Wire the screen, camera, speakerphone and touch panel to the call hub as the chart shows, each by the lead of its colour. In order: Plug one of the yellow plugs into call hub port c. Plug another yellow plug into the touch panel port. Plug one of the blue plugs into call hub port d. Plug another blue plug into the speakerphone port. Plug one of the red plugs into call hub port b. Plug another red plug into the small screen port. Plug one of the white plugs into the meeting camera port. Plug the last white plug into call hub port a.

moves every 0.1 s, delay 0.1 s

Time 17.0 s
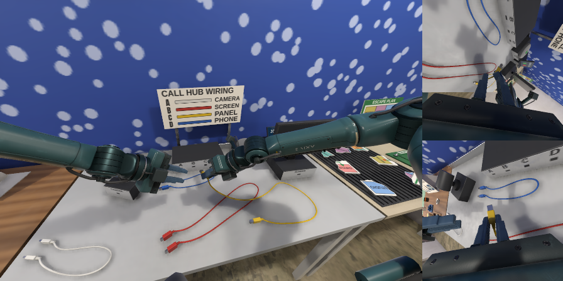C532 R497597341434572522571550550013e598528308 L480586332565563542534426558021e403502272

R501508509503505495500 L496501492492492503500
R502509511504506494500 L498500494495494502500e506492497
R502509511503506493500
R500505508502504495500 L500500500499499500500
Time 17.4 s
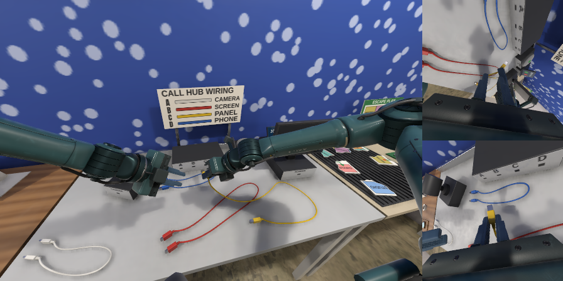C532 R498601345443576530579541546013e595529310 L479586329558570542530433568021e407497270

R500502503
hold
hold
hold
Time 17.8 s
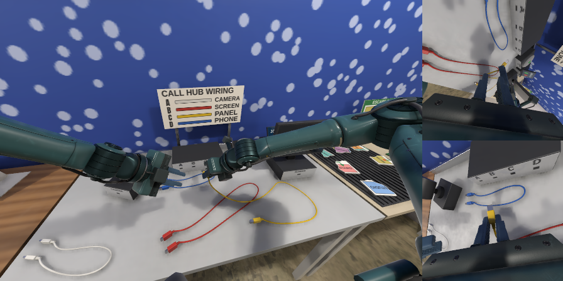C532 R498602346446578532581538545013e593530311 L479586329558570542530434569021e407496270

hold
R500500499
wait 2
R500501500
R501504504501502498500
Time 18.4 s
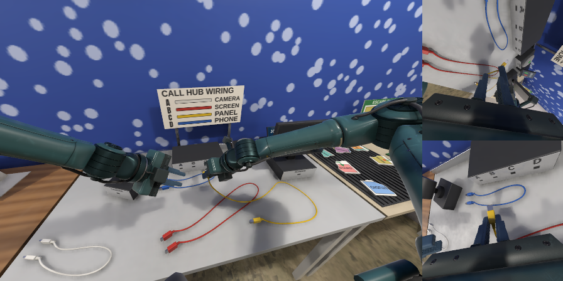C532 R498602346446577532581538545013e593530311 L479586329558570542530434569021e407496270

R502508509502504495500
R502513515504507491500
R502517520505509489500
R503519522505510488500
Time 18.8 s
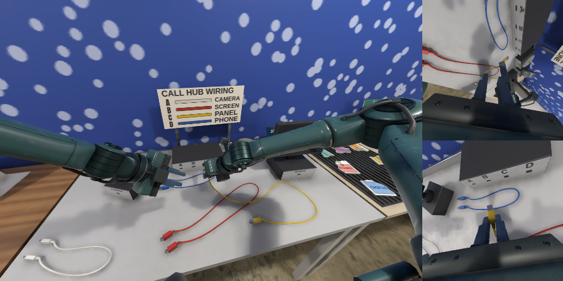C532 R499606350455581539587529540013e590531313 L479586329558570542530434569021e407496270

R503519523505510488500e470504512
R503519523506510488500
R502519524506510489500
R500518525505508491500
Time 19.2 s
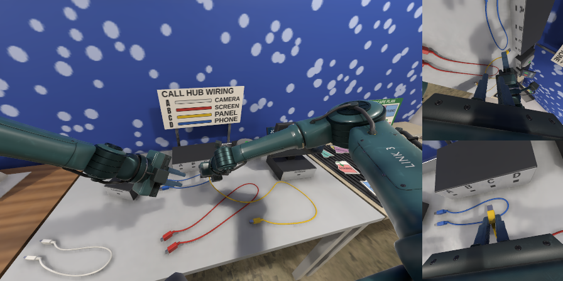C532 R500615360476583550595510528013e578533318 L479587329558570542530434569021e407497270

R499515524503505494500
R498511519502503497500e483505503
R498506514501501499500
R499502507
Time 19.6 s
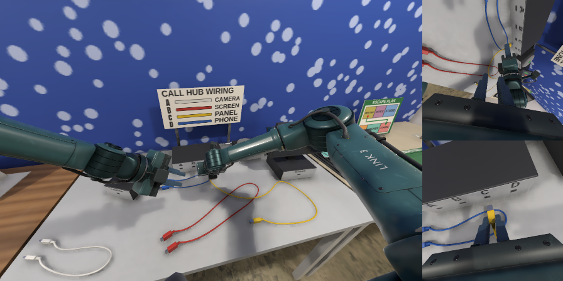C532 R499620369486582555598502522013e568537321 L479586329558570542530434569021e407496270

hold
R500500500
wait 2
R499499501
R498499503
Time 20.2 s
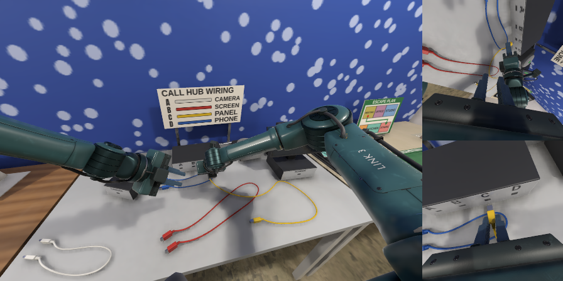C532 R499620370486582555598502522013e567537321 L479586329558570542530434569021e407496269

R498499504
R499500505
R499500504
R499500504
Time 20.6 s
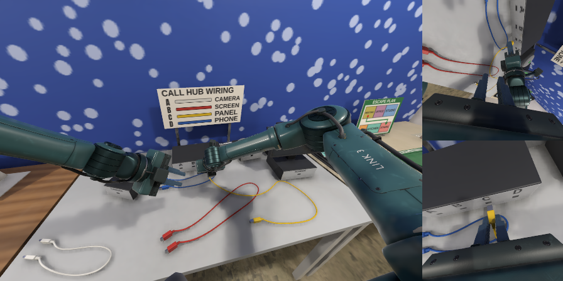C532 R499620372486582555598502522013e566537321 L479586329558570542530434569021e407496269

R499499503
R499499503
R500500502
R500501502
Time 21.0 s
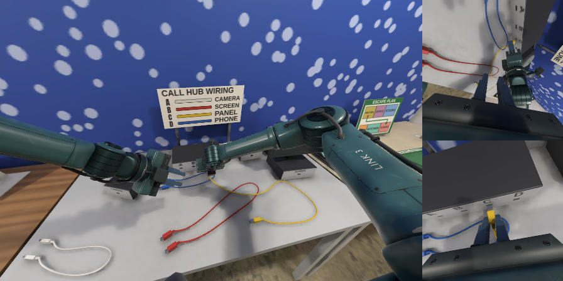C532 R498620373486582555598502522013e565537321 L479586329558570542530434569021e407496269

R500501502
hold
R500500503
R500500503
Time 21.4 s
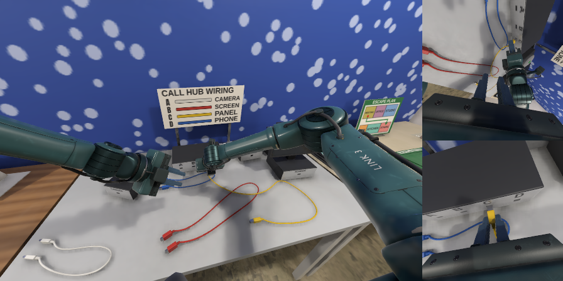C532 R498620374486582555598502522013e565537321 L479586329558570542530434569021e407496269

R500500504
R500499504
R500499504
R500499504
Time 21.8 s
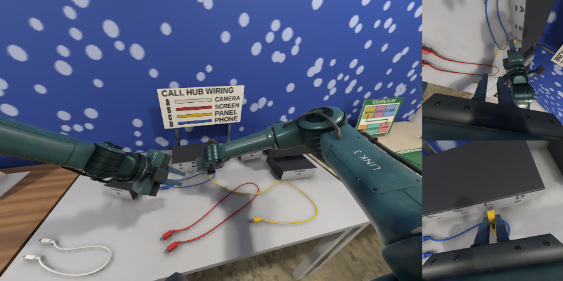C532 R498620375486583554597502522013e565538321 L479586329558570542530434569021e407496269

R500500504
R500500504
R500500504
R500500505
R500500506
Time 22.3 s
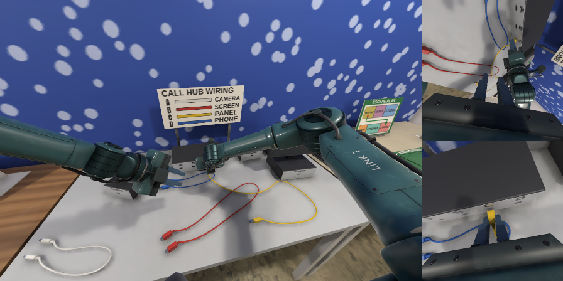C532 R498620376486583554598502522013e564538321 L479586329558570542530434569021e407496270

R500500506
R500500506
R500499507
hold
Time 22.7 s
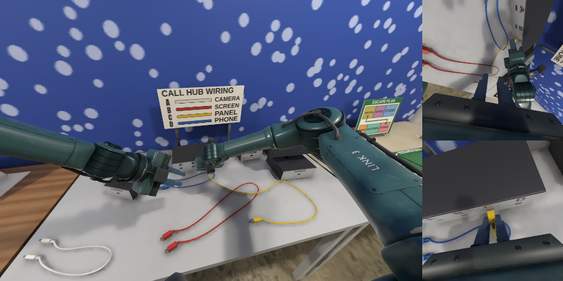C532 R498620376486583554597502522013e564538321 L479586329558570542530434569021e407496270

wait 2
R500499503
R501499502
hold
R501499501
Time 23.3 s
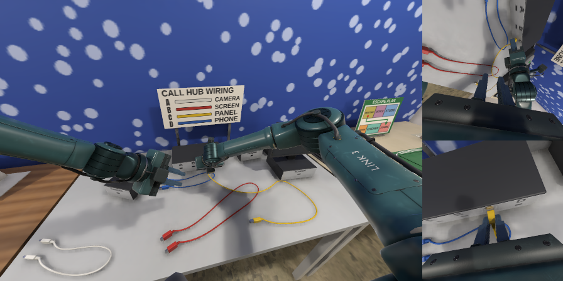C532 R498620376486583554597502522013e564538321 L479586329558570542530434569021e407496269

R501499500
R501499499
hold
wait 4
R501499499500501500514
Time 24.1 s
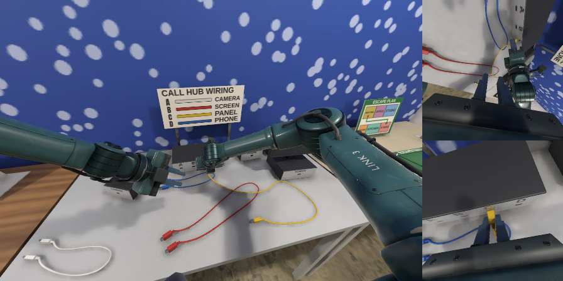C532 R498620376486583555597502522013e564538321 L479586329558570542530434569021e407496269

R501499499500501500510
R500499499500500500500
R500500500
hold
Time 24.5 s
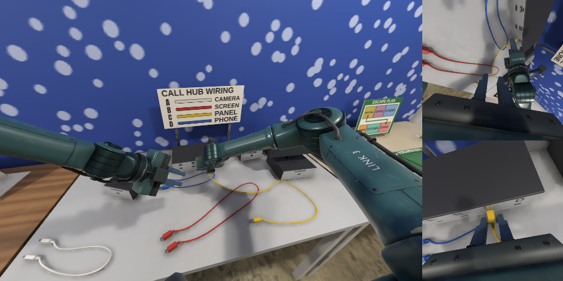C532 R498620376486583555598502522023e564538321 L479586329558570542530434569021e407496269

hold
R501491494
R503481487
R506469481500501500500e513476495
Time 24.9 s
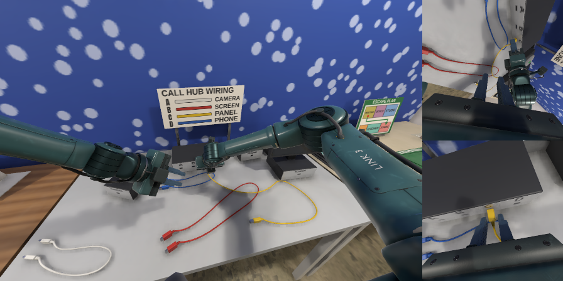C532 R498617374486583555598502522023e565537321 L479586329558570542530434569021e407496269

R509462478500503500500
R516458482499509500500
R523459489499514500500
R527461494499517500500e513476491
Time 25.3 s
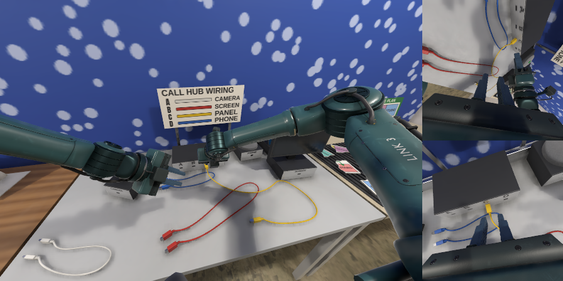C532 R503601367490583556599502513023e572527318 L479586329558570542530434569021e408496269

R527463496498519500500
R527463497498520500500
R526464498499519500522
R527464499499519500500
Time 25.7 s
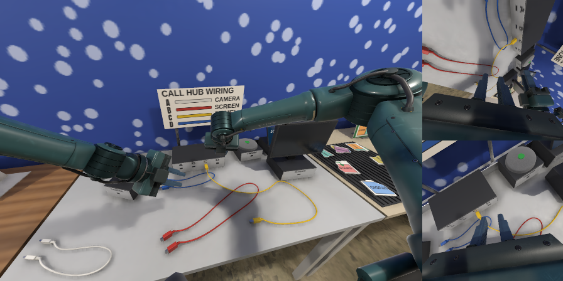C532 R514586365505584555599503487023e578518314 L479586329558570542530434569021e407496270

R528464499499519500500
R529465498499519500500e508482489
R529465498499519500500
R529466498498519500500
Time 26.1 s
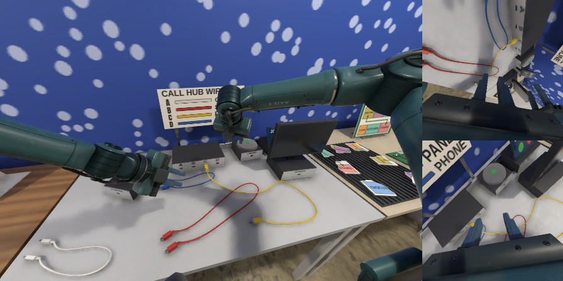C532 R526571364519584550592503460045e582511310 L479586329558570542530434569021e407496270

R529468498498518500500
R531470499499518500500
R533472501499519500500
R536476504499519500500
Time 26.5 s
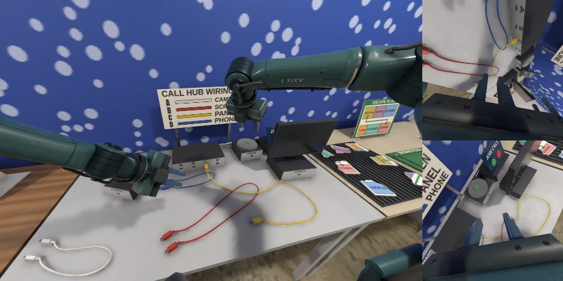C532 R538557363531585542578502437045e585507306 L479587329558570542530434569021e407497270

R538481507499519500500
R541486510500519500500
R544489512500518500500e507499495
R547492514500518500500
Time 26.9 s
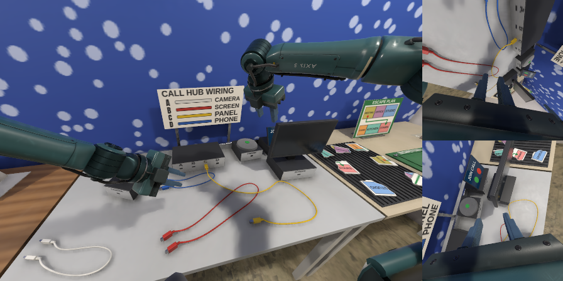C532 R554550366541586531557502418045e589505303 L479586329558570542530434569021e407496270

R549493516500518501500
R548495517499519501500
R547496516499519501500
R546499516500517500500
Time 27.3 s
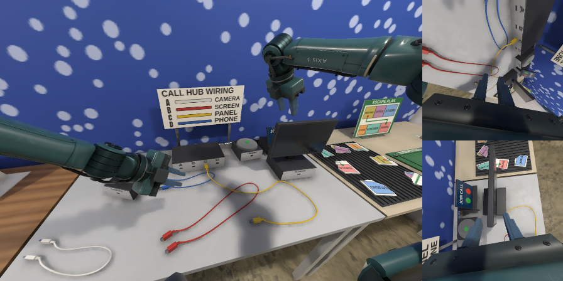C532 R574547373546587518533502406045e591507303 L479586329558570542530434569021e407496270

R544504515500515500500
R537514511500511500500
R526523506
R517522503501501499500
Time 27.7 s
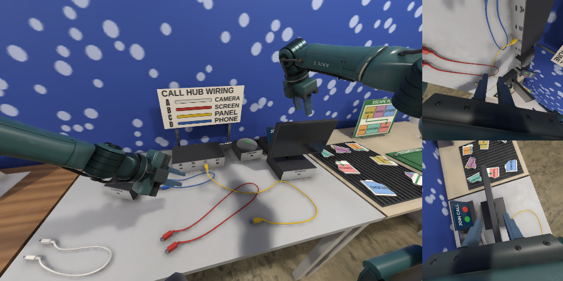C532 R591550378548588508514501401045e590511306 L479586329558570542530434569021e407496269

R510515502
R504507501
R500503501500500500500
hold
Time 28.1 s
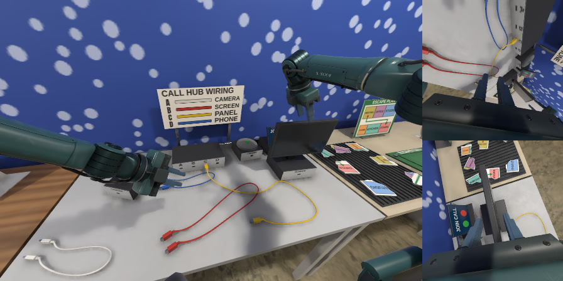C532 R595556379548587509514502401045e593514306 L479586329558570542530434569021e407496270

hold
hold
hold
R500499500
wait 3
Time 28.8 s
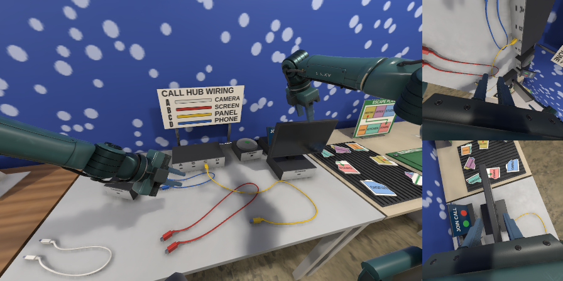C532 R595556379548587509514502401045e593514306 L479586329558570542530434569021e407496270

R503505501
R506510501
R510517502
R513521502
R513522501
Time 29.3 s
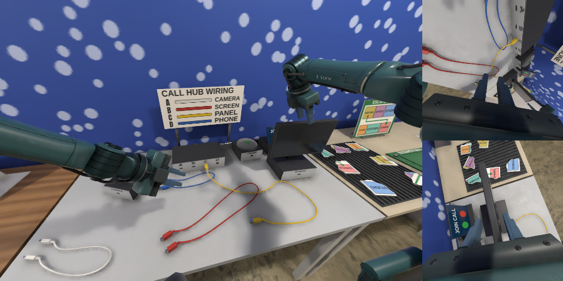C532 R597560380548587509514502401045e594516306 L479586329558570542530434569021e407496270

R511519501
R508513501
R506509500
R503504500e500498500
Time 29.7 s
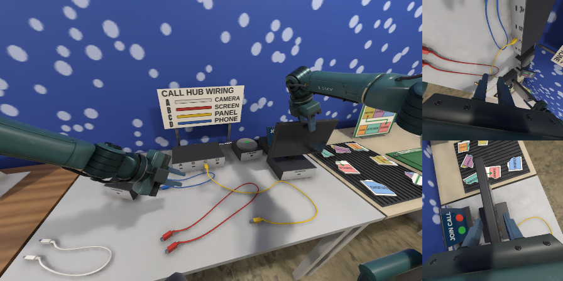C532 R602568380548587508514502401045e597519306 L479586329558570542530434569021e407496270

hold
hold
R500500500
R500500500500500500460
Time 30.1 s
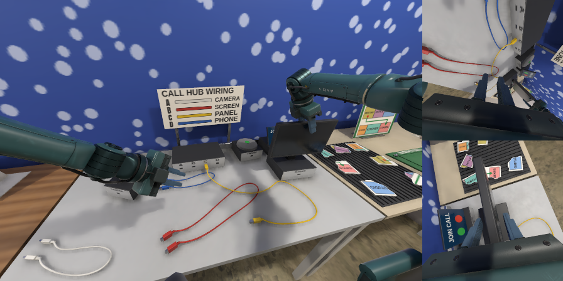C532 R603569380548587508514502401045e597519305 L479586329558570542530434569021e407496270

R500500500500500500460
R500500500500500500460
hold
hold
